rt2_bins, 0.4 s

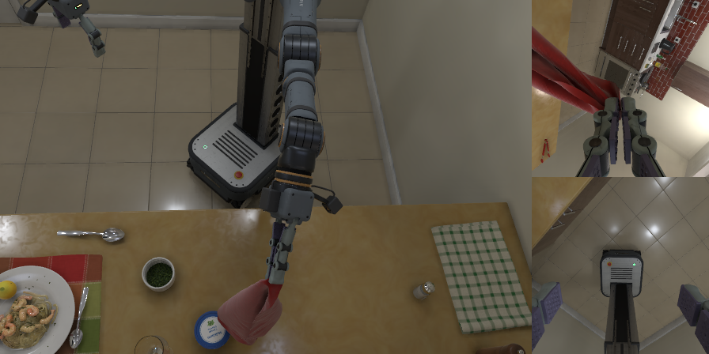R 608 28 527, 0 0 -100, 0 -100 0, 106. L 720 688 562, 75 46 -47, 14 59 80, 2. Camera 918 759 1295, -39 -24 -89, -66 75 8

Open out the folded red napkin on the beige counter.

0 128 128 128 128 128 128 0 128 128 128 122 124 131 245
